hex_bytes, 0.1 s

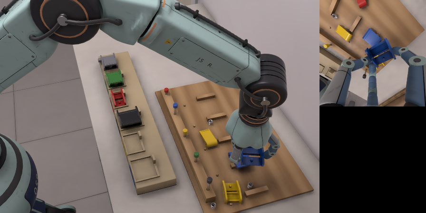R 187 683 499, 1 99 12, 43 10 -90, 38, tips 0 -12 146, 51 29 147, -9 4 146. Base. Camera 794, 0 73 69, 100 0 0

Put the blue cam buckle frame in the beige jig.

71978F7F88047F77B3D70800800800800800800800800800800800800
